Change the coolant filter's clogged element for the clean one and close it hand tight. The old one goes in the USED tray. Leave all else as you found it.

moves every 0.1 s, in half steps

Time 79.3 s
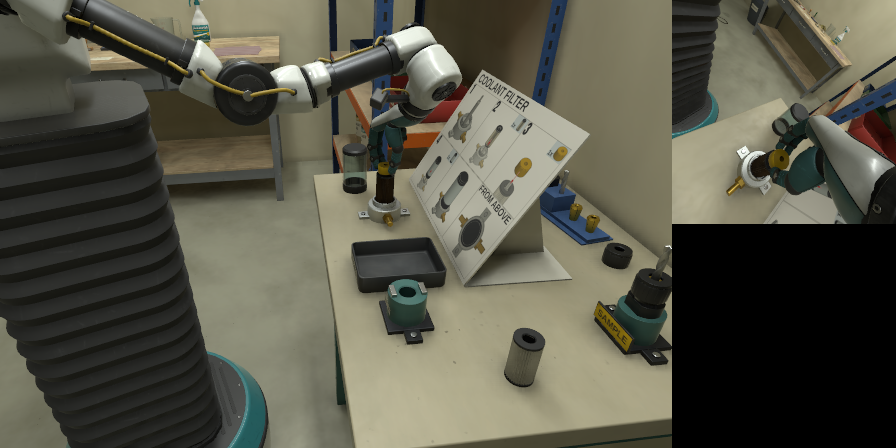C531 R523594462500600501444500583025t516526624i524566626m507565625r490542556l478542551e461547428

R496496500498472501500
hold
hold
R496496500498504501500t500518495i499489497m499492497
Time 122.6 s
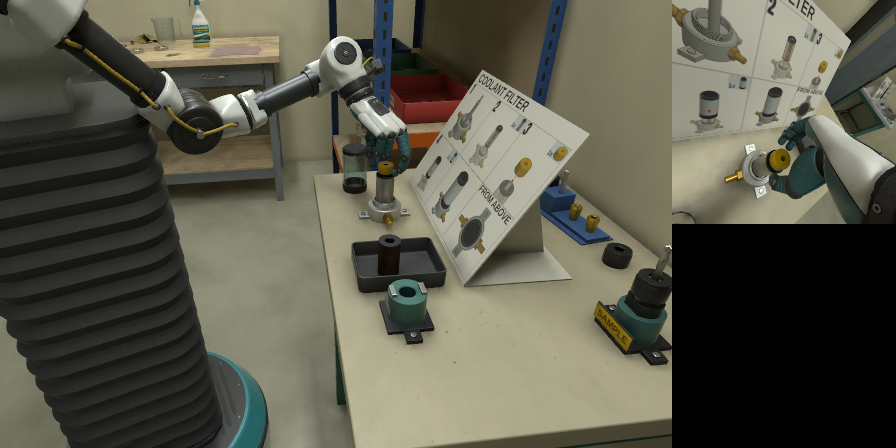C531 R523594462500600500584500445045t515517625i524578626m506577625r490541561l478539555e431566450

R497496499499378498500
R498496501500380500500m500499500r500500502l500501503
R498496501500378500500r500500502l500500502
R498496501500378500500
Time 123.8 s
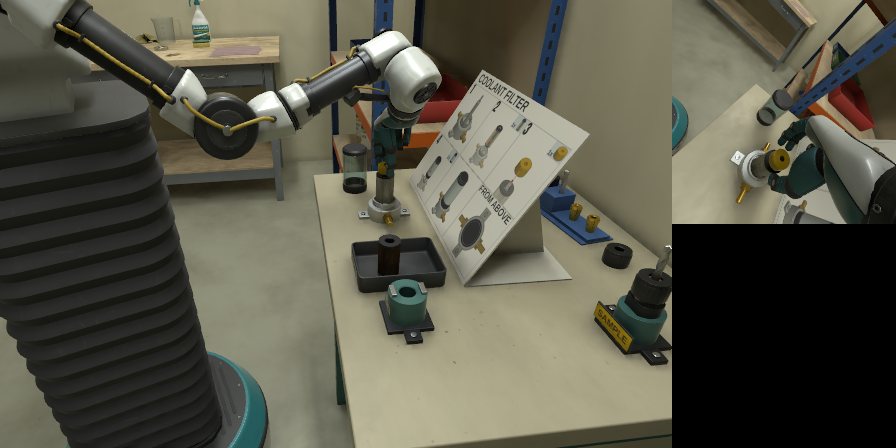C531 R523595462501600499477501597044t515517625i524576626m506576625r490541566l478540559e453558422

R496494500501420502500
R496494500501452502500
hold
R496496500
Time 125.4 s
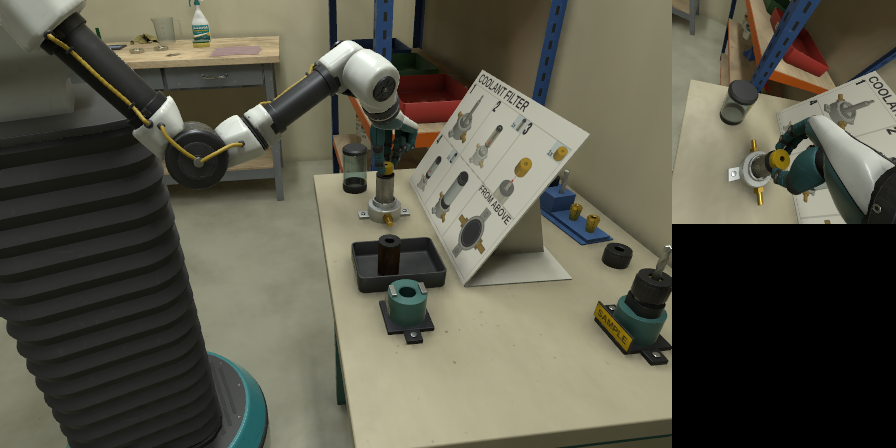C531 R523594462500600500559500581024t514526624i525565626m506566626r491540561l479540555e440570421

R498496501499622498500r499500497l500501498
R498496501497624499500
R496496502497624499500r500501497l500501498
R496498502497622499500
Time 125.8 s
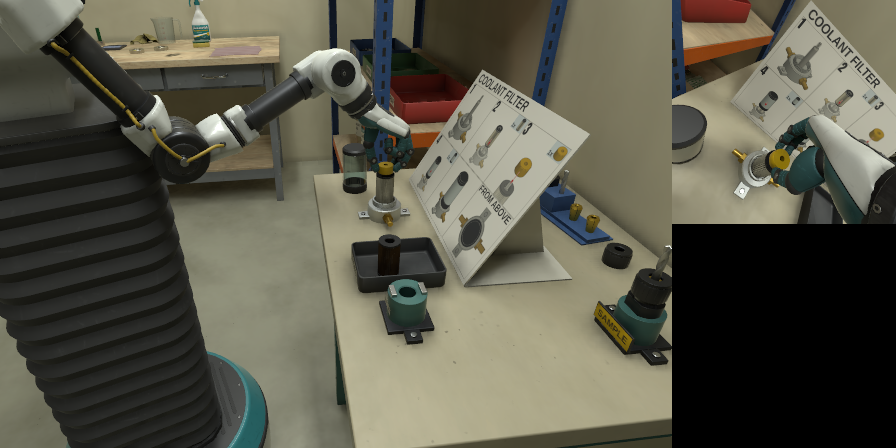C531 R523594462500600501599500512024t514527624i525565626m506566625r490541558l478541553e428573435

R498496501497622499500
R498496501498622501500t504519494r500501498l500501498
R498496501498622501500
R497498504498622501500
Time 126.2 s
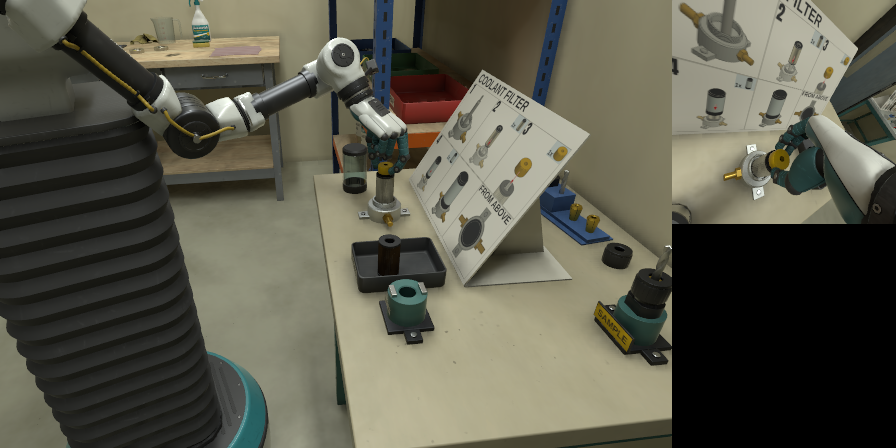C531 R523595462500600500577500437024t515526624i525565626m506565625r490542556l478542551e429567448

R497496504499620498500
R497496504500618500500
R498496501500588500500
R498496501498548501500
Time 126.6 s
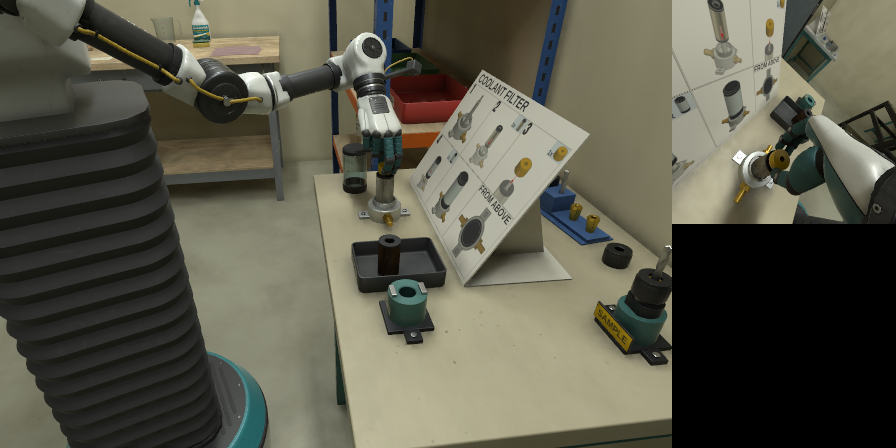C531 R523595462501600500520500402024t514526624i525565626m506565625r490542556l478542551e443553455

hold
hold
R497496499503498501500t504519495m500492497r499501500
R498496501503494501500t502509498i499495499m500496499r500501500
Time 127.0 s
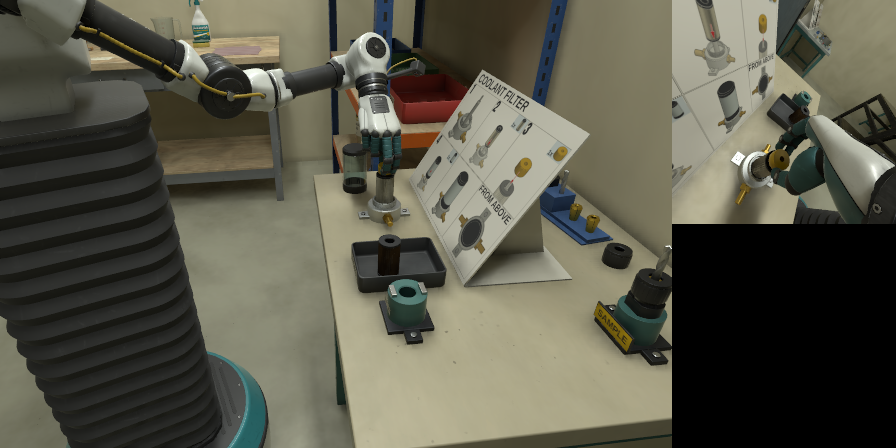C531 R523595462500600500518500402024t515526624i525565626m506565625r490542556l478542551e444551455

R498496501500488500500t499500500i500501500m500501500r500499500
R496496502500470500500t500498500i500502500m500503500r500499500
R496496502500450500500t500496500i500504500m500504500
R496498502500420500500t500491500i500511500m500510500r500499502l500499502
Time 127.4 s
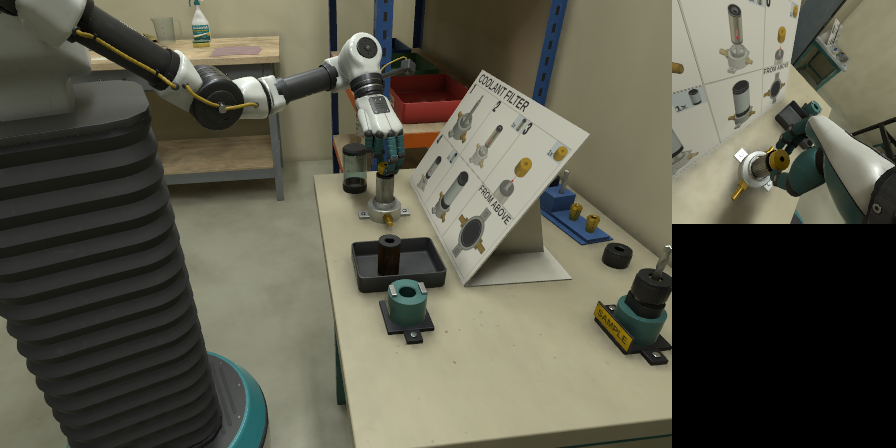C531 R523594462500600500540500409032t515522624i525569626m506569625r490542556l478542551e440556454

R496498502500396500500t500493500i499510500r500499506l500499503
R496498500500382500500t500496500i499506500m501505500r500499505l501498506
R496496500499378498500l500499504
R497496499499378498500t500501500i500499500r500500502l500500502
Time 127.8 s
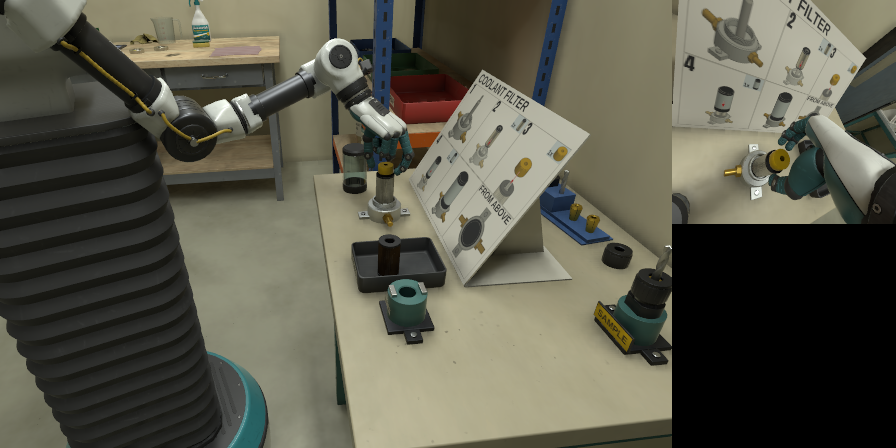C531 R522594462500600500593500463045t514517624i524577626m506576625r490540561l478540556e428568447

R498498501499378498500r500500502l500500502
R498498501500378500500r500500502
R498498501500378500500r500500502
R498496501500378500500r500500502l500500501
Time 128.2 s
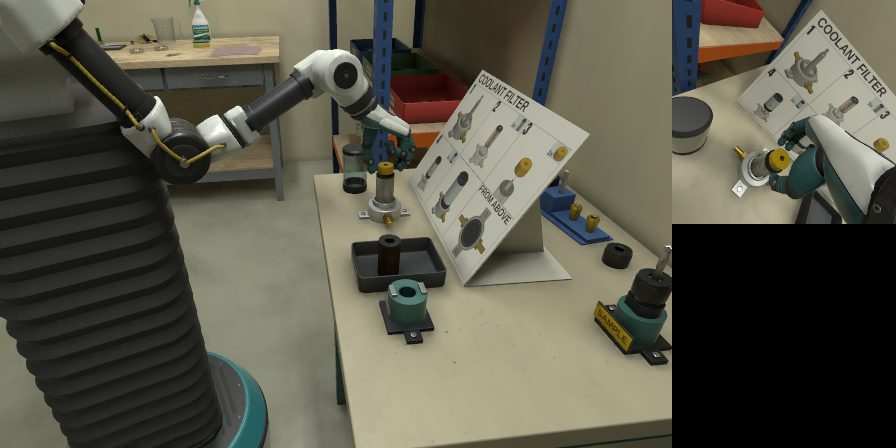C531 R523595462501600499591500541044t515518624i524576626m507576625r490540564l478540558e428574434

R499496503501376502500r500500502
R496496502501380502500l501500501
R496496502501380502500
R496496502501378502500
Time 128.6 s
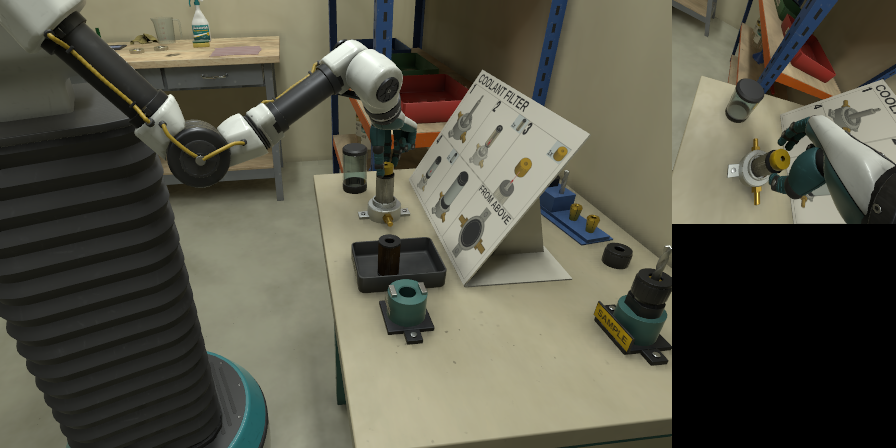C531 R523595462501600499533501594044t515518624i524576626m507576625r490540566l479540559e441569421

R498494501502378504500l500499501
R498494501502388504500
R497494499502400504500
R496494500501420502500
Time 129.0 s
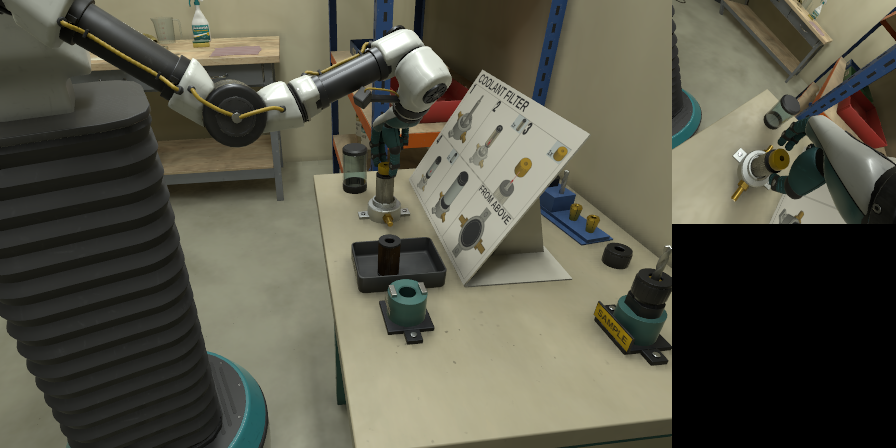C531 R523595462500600500463500593044t515518624i524576626m507576625r490540566l479539560e456554425

R496494500500454500500
hold
hold
hold
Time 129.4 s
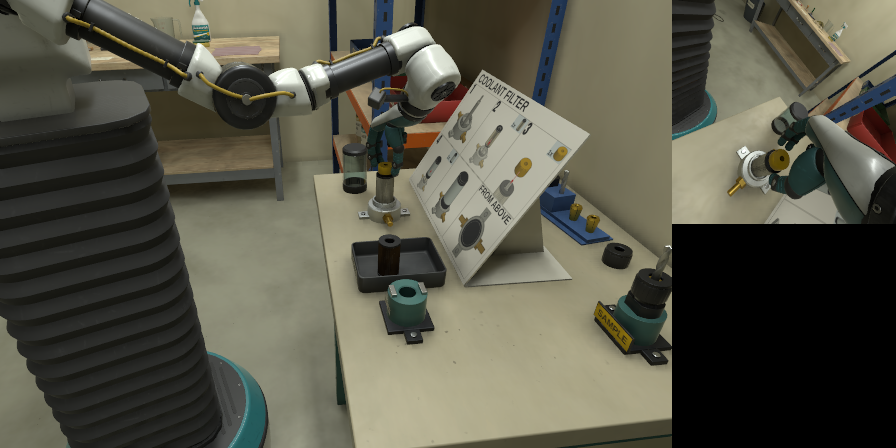C531 R523594462501600500451500587044t515518624i524576626m507576625r490540566l479539560e460548428

R496496502500504500500t500504500i500495500m500496500
R496498502500512500500t500512500i500487500m500488500
R496498502500530500500i500486500m500488500
R497498499500550500500t500511500i500493500m500489500
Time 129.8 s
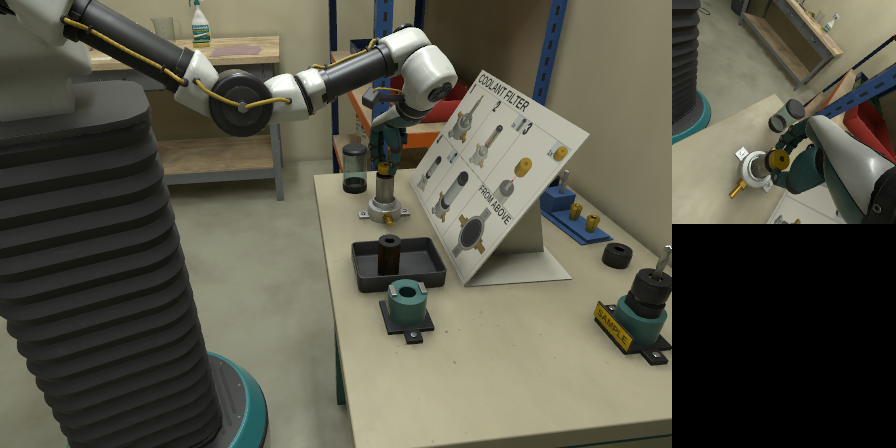C531 R523595462500600500462500592027t514525625i525566627m507567626r490540566l479539560e459551426

R497498499500578500500t501501499i499497499m500499499
R497498499500602500500t502509498i498494498m499496498r500500499l500500499
R496498500500616500500t503516495i498490497m499493496r500500497l501500497
R496498502500622500500t503521494i498487496m499490496
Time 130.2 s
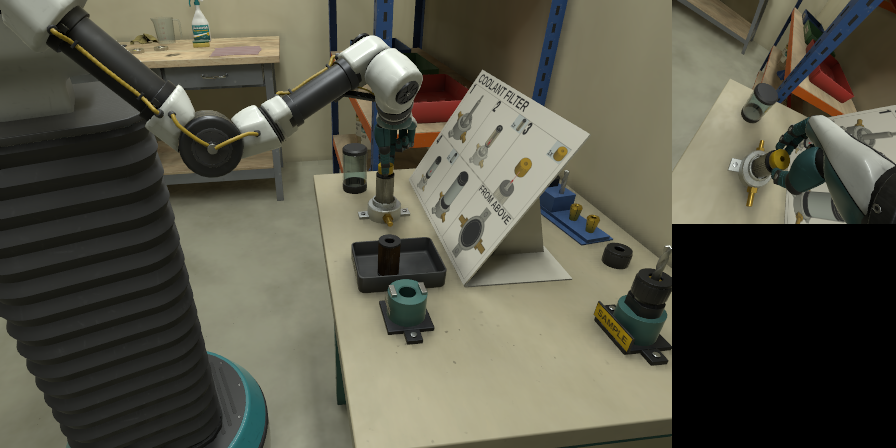C531 R523595462500600500527500596025t514526624i524566626m506566625r490540564l479539558e447564420

R496498502500622500500r500500497l501501497
R496498502499622498500i498486496m500489496r500500497l501500497
R498498501499620498500i498487496r500500497l500500498
R498496501499622498500t504520494r500500497l500500498
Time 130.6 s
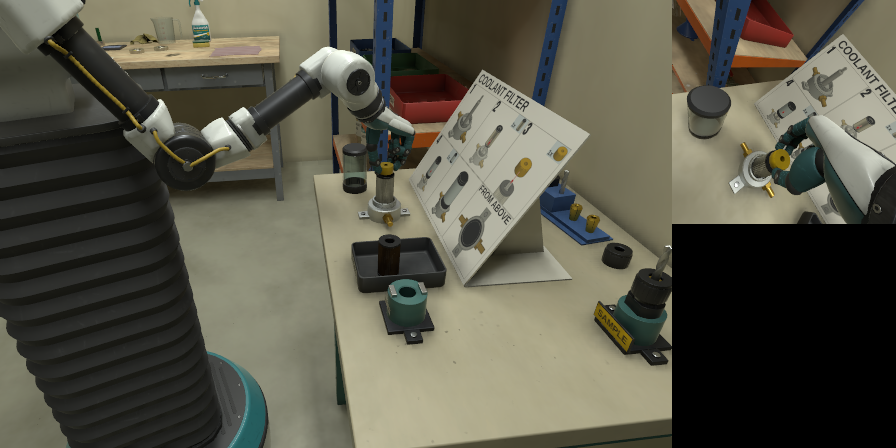C531 R523595462500600501588500547024t514526624i524565626m506566625r491540560l479539555e432573428

R497498499497624499500
R496498502497622499500r500501497l500501498
R496498502497622499500
R496498502498622501500
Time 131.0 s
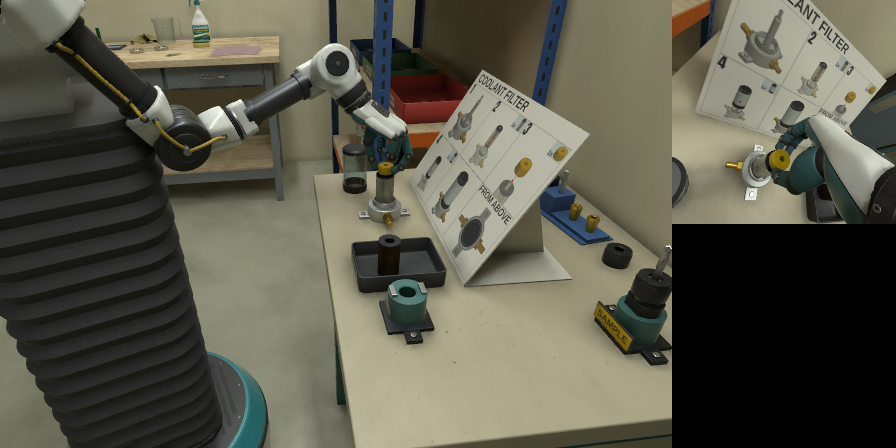C531 R523595462500600501595500468024t514526624i525565626m506566625r491541557l479540552e426571443

R496498502498620501500r499501499l500501499
R496498502498622501500
R496498502498620501500
R496496502498616501500r500502499l500501499
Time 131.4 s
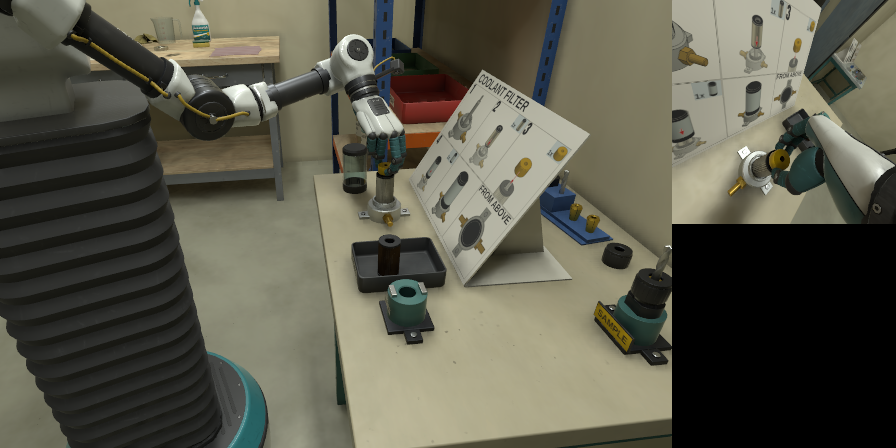C531 R523595462501600501544500410024t514526624i525565626m506565625r490542557l478541552e436560452

R496496502498580501500
R496496500498542501500
hold
hold
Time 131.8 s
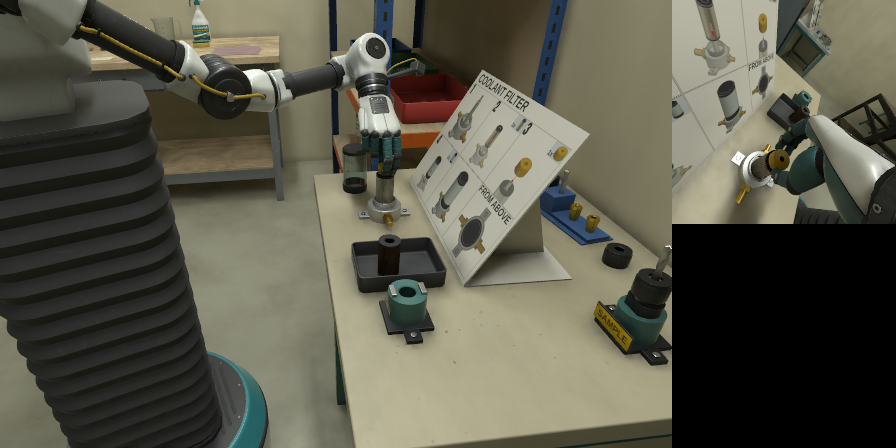C531 R523595462500600499517499402024t514526624i525565626m506565625r490543556l478542551e444551455

R498496501500496500500t503518495i498489497m500492497
R498496501500488500500t501507499i499495499m500497499
R498498501500470500500t500499500i500501500m500501500
R498498501500450500500t499497500i500503500m500503500
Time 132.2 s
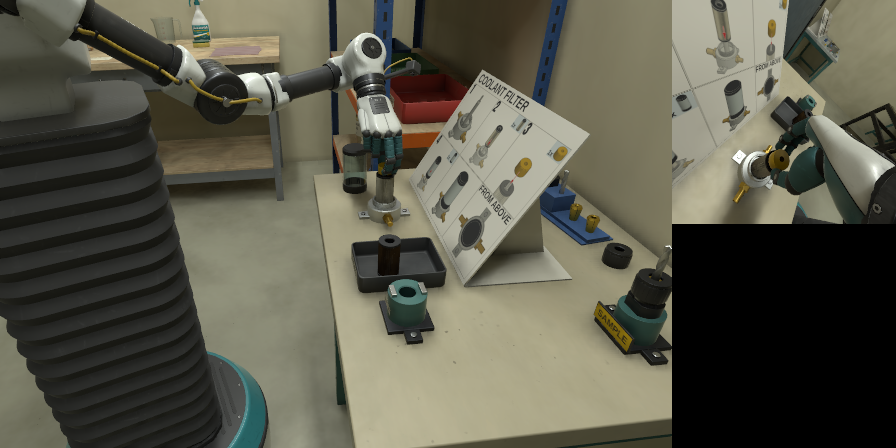C531 R523595462500600500530500404027t515524625i525566626m506566625r490543556l478542551e442553454

R497498504500420500500t499496500i500505500m500505500
R496498502500396500500t500491500i500512500m500510500r500498504l500499503
R496496500500382500500t501494500i499509500r500499503
R497496499500378500500t501497500i499505499m500505500r500498507l501498506
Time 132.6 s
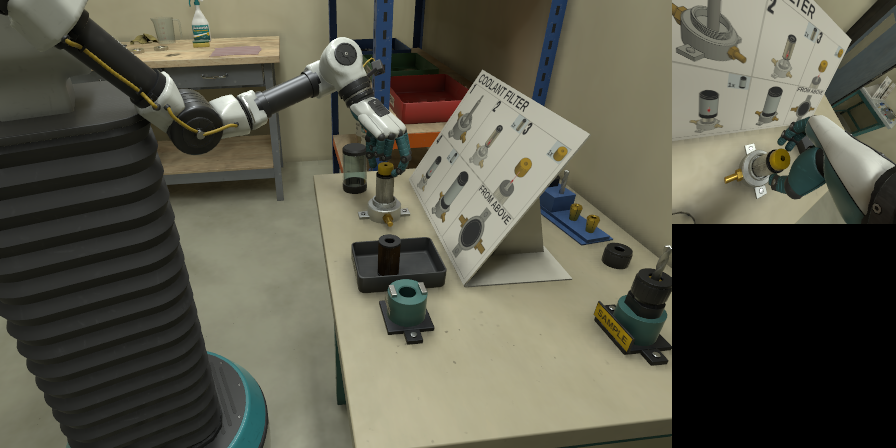C531 R522595462499600500584501445045t515517625i524577626m506576625r490542559l478541554e430566450

R497496499499378498500i499500499l500499503
R497498499499380498500r500500504l500500503
R498496501500378500500r500500502l500500502
R499496503500378500500r500500502
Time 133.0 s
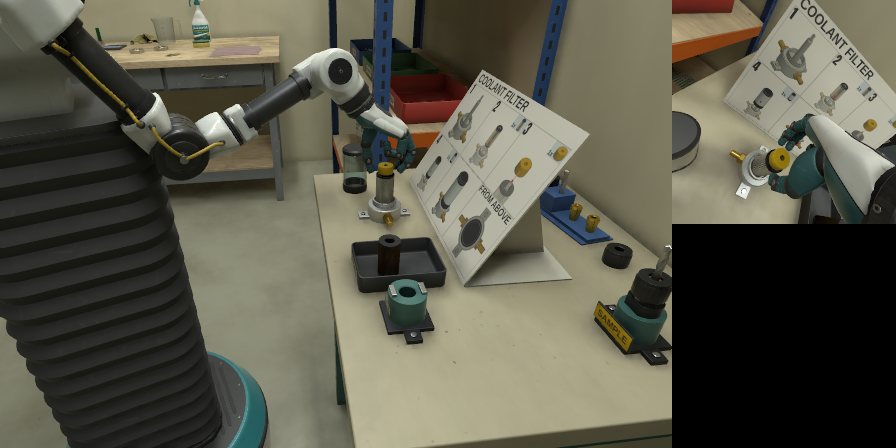C531 R523595462500600499598500522045t515517625i523576625m506577625r490541564l478540558e427573438

R499496503502378499500
R496498502503378501500l501500501
R498496501501380502500
R498496501501380502500
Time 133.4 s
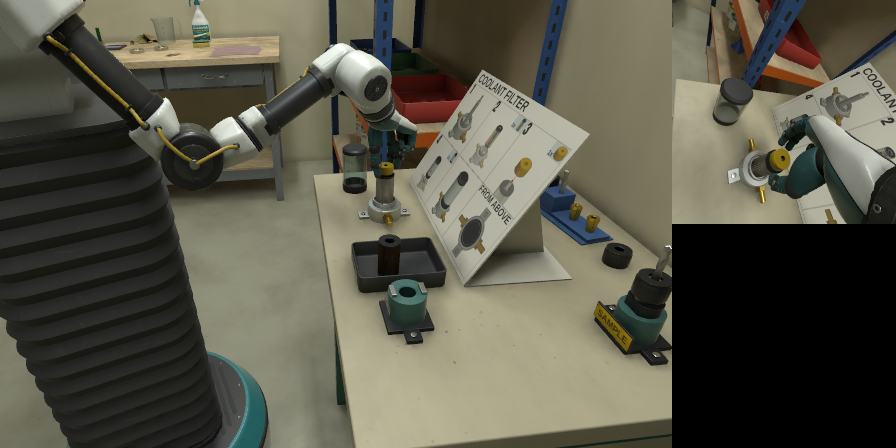C531 R523595462501600499551501586045t515517625i523576625m506577625r490541565l479540559e437571422

R498494501501378502500l500499501
R497494499502380504500
R496494502502392504500
R496494500501404502500r500500501
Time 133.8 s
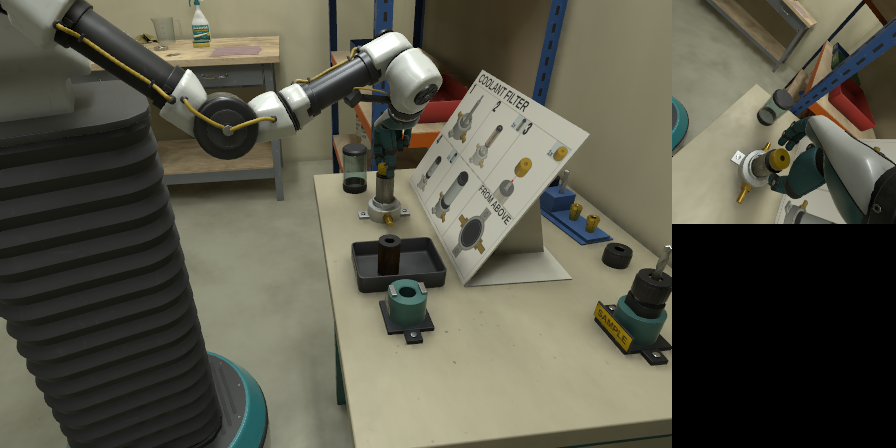C531 R523595462500600500478500598044t515517625i523576625m506577625r490541566l479539560e453558422

R496494502501420502500
R496494500500450500500
hold
hold
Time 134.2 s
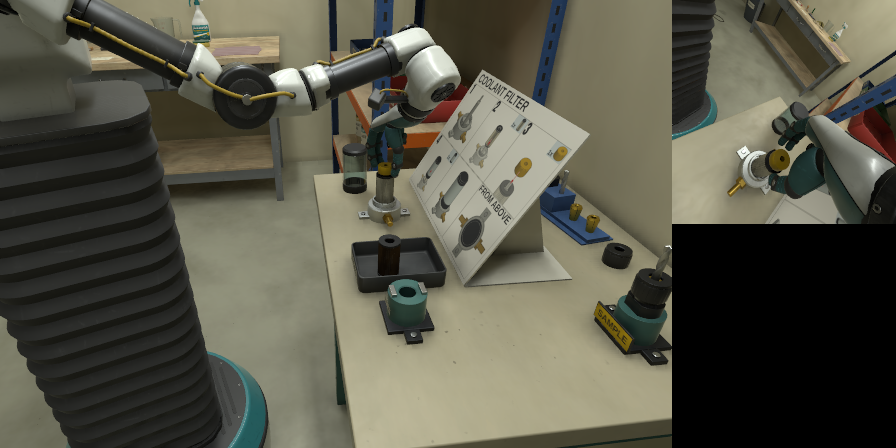C531 R523595462500600500450500587044t515517625i523576625m506577625r490541566l479539560e460548428

hold
R497496499500506500500t500503500i500498500m500497500
R498496501500512500500t500512500i500489500m500488500
R498496501500530500500t500512500i500489500m500488500
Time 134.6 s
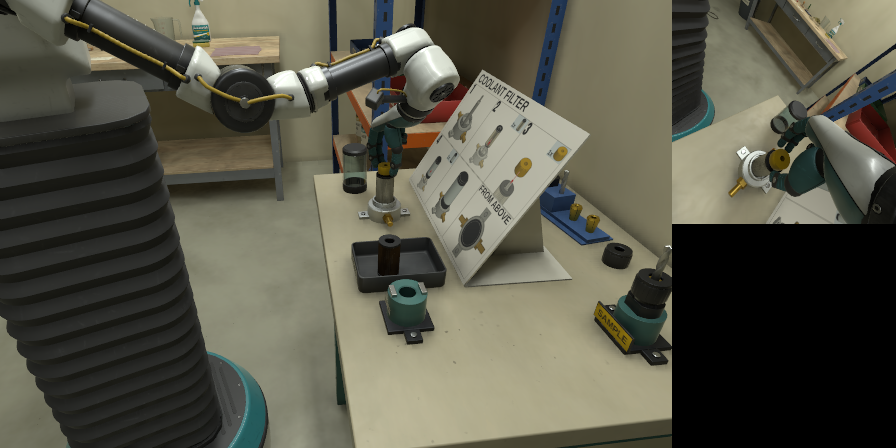C531 R523595462500600500455500589031t515524625i524570625m506569626r490541566l479539560e460549427

R496496502500550500500t500512500i500489500m500488500
R496498500500578500500t500503499i500501500m500500499r500500499
R497498499500600500500t502510496i499498498m500497497r500500497l500501498
R497498499500616500500t503518494i499495498m500494496l501500497
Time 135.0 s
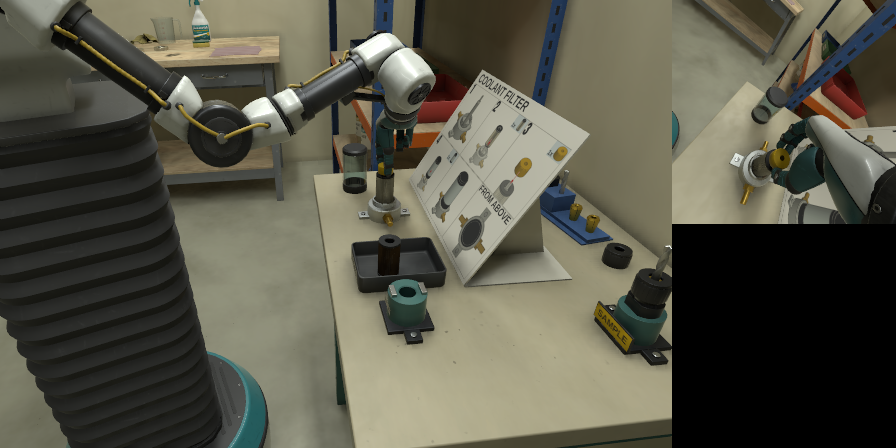C531 R523595461500600499508501600026t514527624i524568625m506568625r490541564l478539559e451561421

R496496502500620500500t503518495i499492498m500491497r500500497l501501497
R497496504500620500500t503518495i499490498m500490497r500500497l501501497
R497496504499620498500m499489497r500500497
R497496504499622498500r500500497l500500498
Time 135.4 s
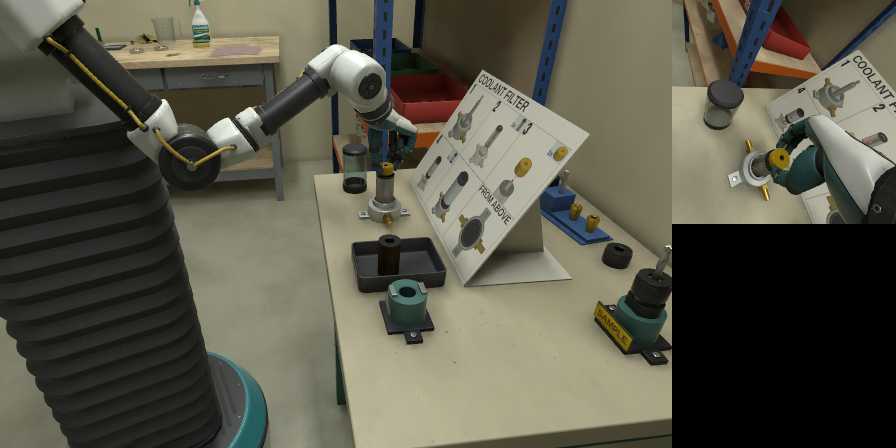C531 R523595461499600500577501564025t515527624i524567625m506566625r490541561l479540555e435572424

R496496502499624498500m499491497r500500497l500500498
R497496504497624499500
R499496503497622499500r500501497l500501498
R499496503497620499500
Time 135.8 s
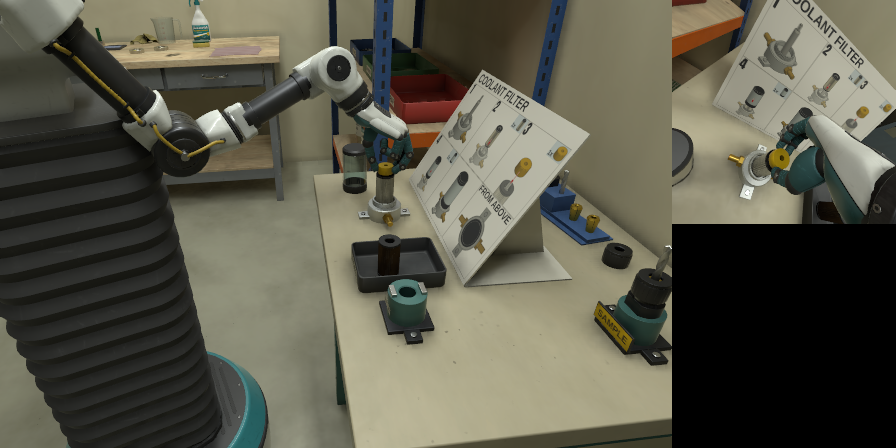C531 R522595462500600501599501488025t515527624i524567625m505566625r490541558l479541553e426572440

R499498503497620499500
R499498503497622499500r499501499l500501499
R499496503498622501500
R501496502498620501500
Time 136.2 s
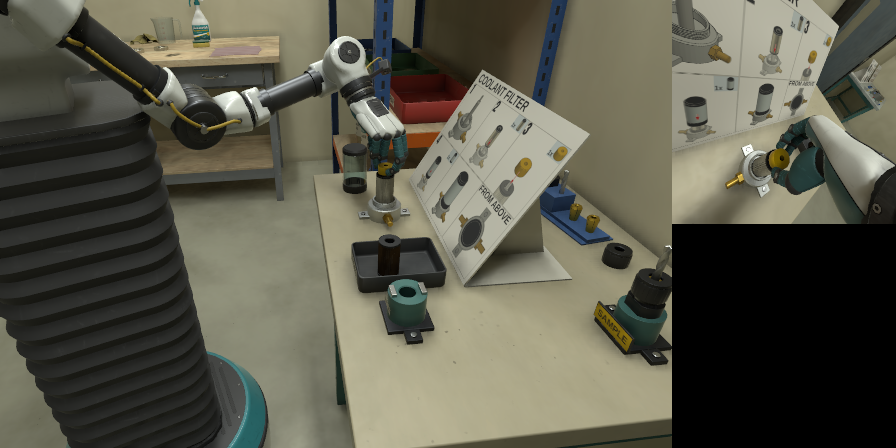C531 R522595462500600501560501420024t515527624i524567625m505566625r490542556l478542551e432564451

R500496500498614501500
R498496501496582502500
R497496499498540501500
hold
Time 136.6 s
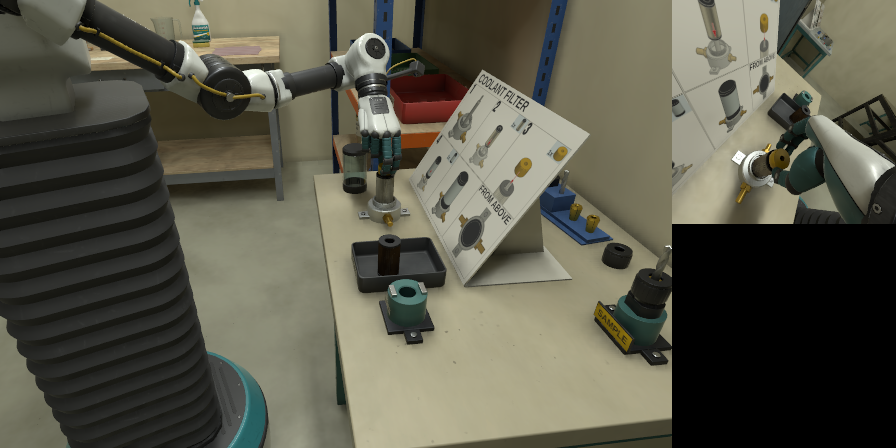C531 R522595462501600500518500402024t514527624i524567625m505566625r490542556l478542551e444551455

hold
R499496498498496501500t503516496i499493498m501493497r500501499
R500496500498488501500t501507498i499497499m500497499
R500496500500470500500t500499500i500501500m500501500r500499500
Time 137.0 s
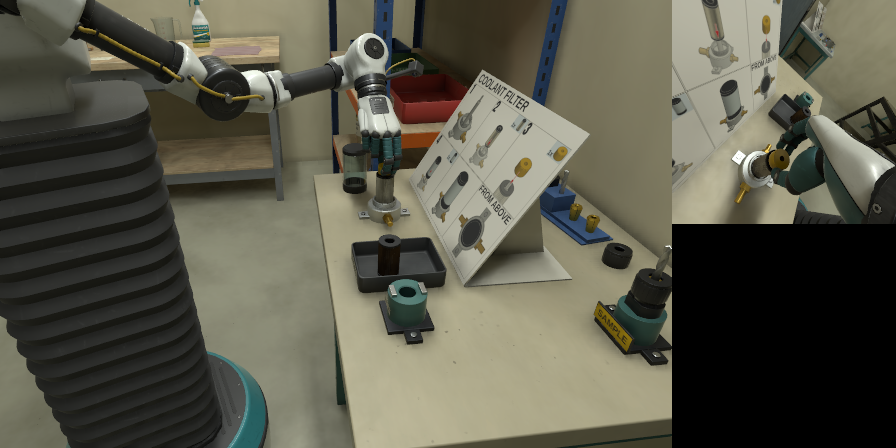C531 R523595462500600500522500402026t514526624i524567625m506566625r490543556l478542551e444552455

R498496501500450500500t500498500i500503500m499503500r500499500
R498498501500420500500t500496500i500505500m500505500
R496498502498396501500t500492500i500508500m500510500r500499502l501498502
R496498500500380500500m501508500r500499506l500499503
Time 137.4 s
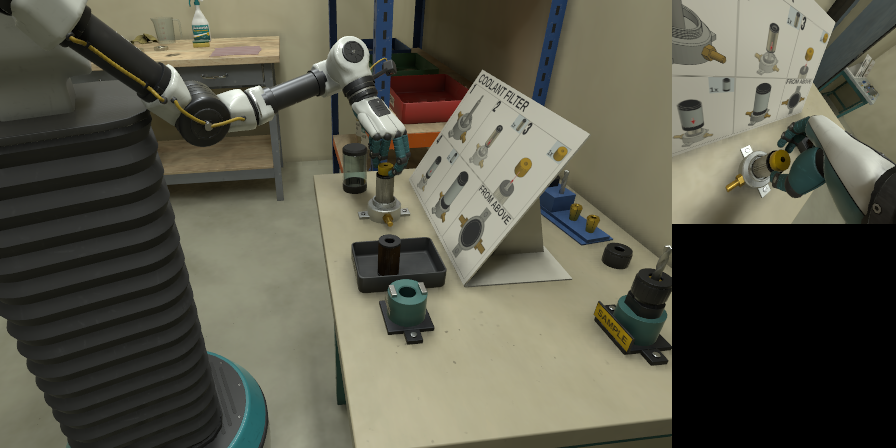C531 R523595462500600500570500429040t514519624i524574625m505574625r490541557l479541552e434562451

R496496500500380500500t501496500m501504500r500499505l500498505
R497496499500378500500l500499504
R498496501499380498500r500500502l500500503
R498496501500376500500r500500502l500500502
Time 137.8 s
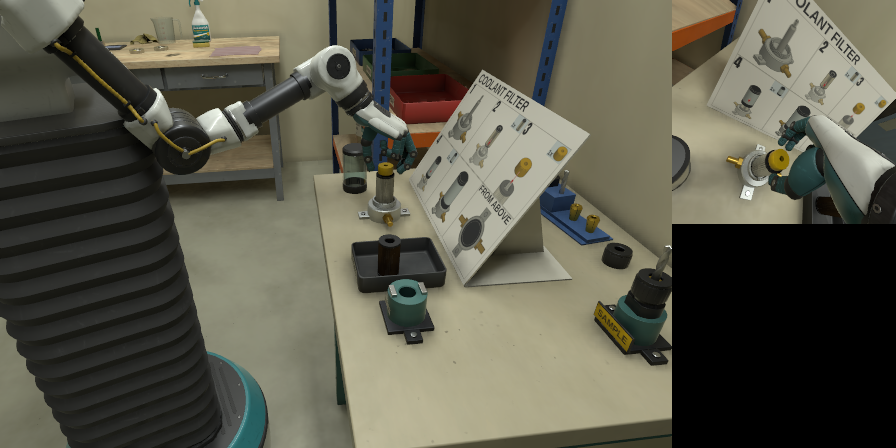C531 R523595462500600499600500502044t515517624i524576625m506576625r490540562l478540557e426572441

R498498501502378499500r500500502
R498496501502378499500r500500502l501500501
R496496502503378501500r500500502l501500501
R496496502501378502500r500500502
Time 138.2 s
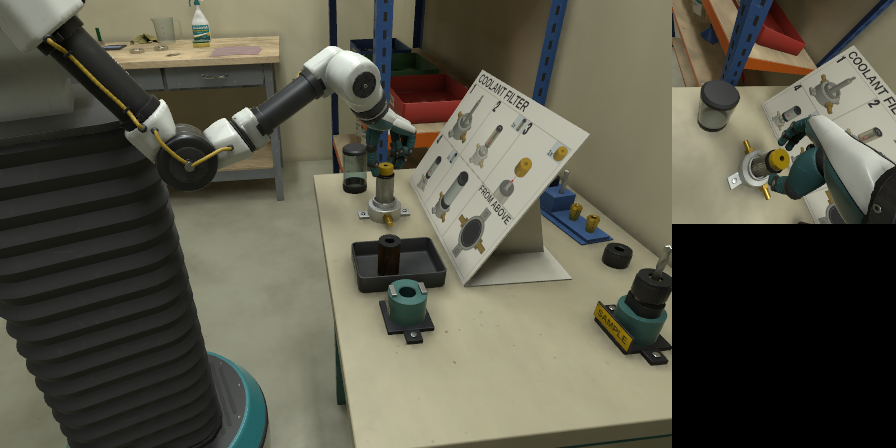C531 R523595462501600499567500574044t515517624i524576625m506576625r490540565l479540559e434573425

R496496502501378502500
R498496501501378502500l500499501
R498494501501380502500
R498494501502392504500
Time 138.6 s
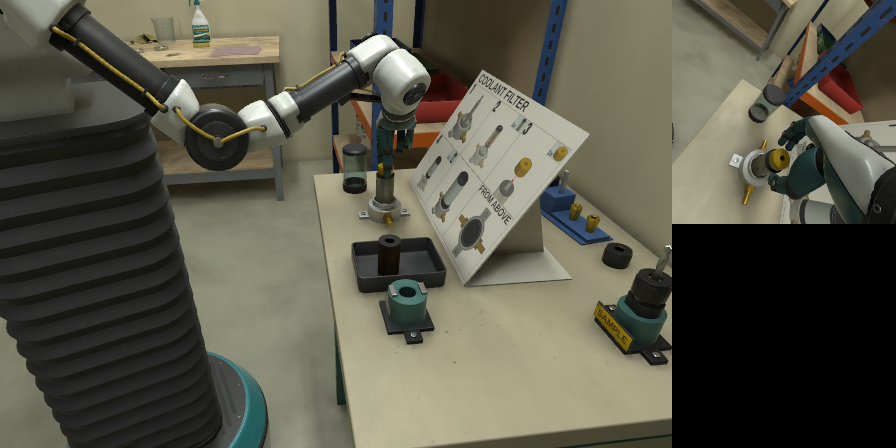C531 R523595462501600499494501600044t515517624i524576625m506576625r490540566l478539560e449562421

R496494500501402502500
R496494500501420502500
R496496500500452500500
R496494502
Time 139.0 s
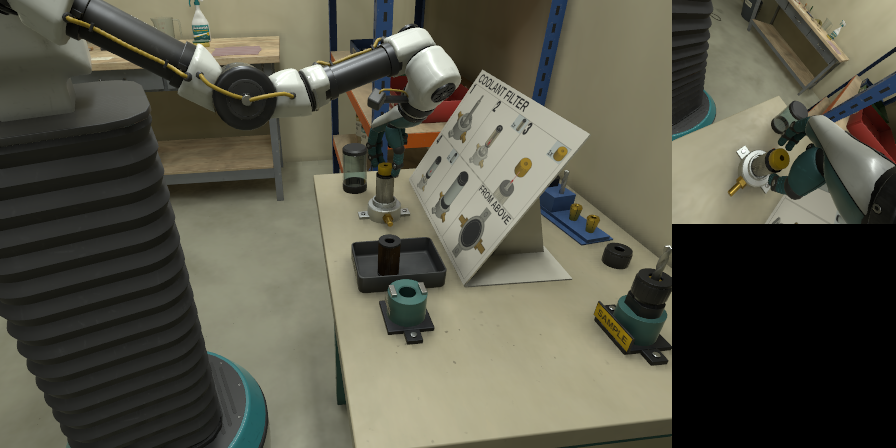C531 R523595462500600500451500587044t515517624i524576625m506576625r490540566l478539560e460548428

hold
R496494500500500500500
Rt500502500i500498500m500498500
R498498501500504500500t500512500i500489500m500488500
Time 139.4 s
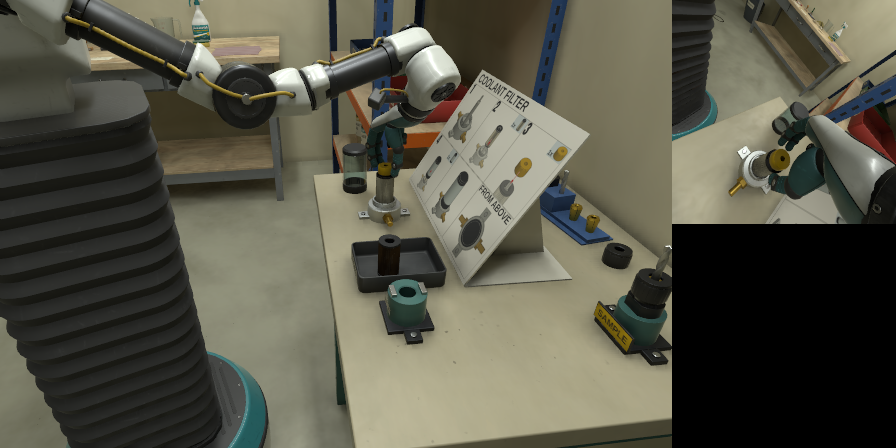C531 R523595462500600500451500587042t515518624i524575625m506575625r490540566l478539560e460548428

R496498502500508500500i500489500
R496498502500524500500t500511500i500489500m500488500
R496496500500542500500t500500499i499500500m500499500
R497498499500570500500t501509498i499498499m500497498r500500499l500501499
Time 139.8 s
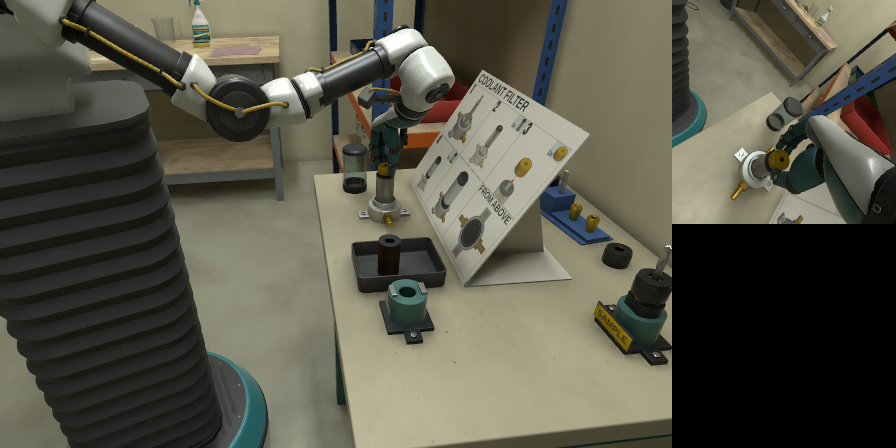C531 R523595462500600500469500595028t514524625i524567626m506567626r490540566l478539560e458552425

R497498499500594500500t502517495i499495498m500494496r500500497l501500497
R497498499500612500500t503520495i499492498m499491496l501501497
R496496502500618500500i499491498r500500497
R496496502500622500500t502518495i498490497m499488496r500500497l501500498
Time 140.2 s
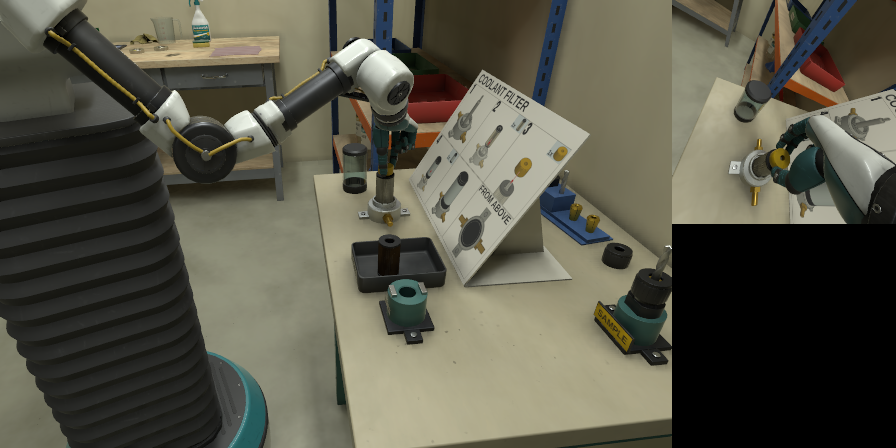C531 R523595462499600500540500591025t515527624i524567625m506567625r490540562l479540557e444567419

R497496504499622498500i498489497l500500498
R499496503499622498500m500489496r500500497l500500498
R498498501497620499500
R498498501498620501500t502519494r500501497l500501498
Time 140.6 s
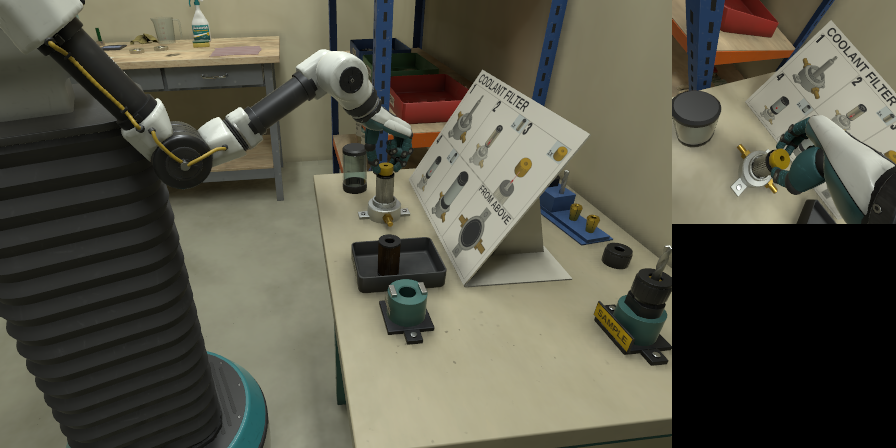C531 R522595462500600501594500534025t515527624i524567625m506566625r490540559l479540554e430574430

R498498501498622501500
R498498501497622499500
R498498501496622500500r500501498l500501498
R498498501497622499500
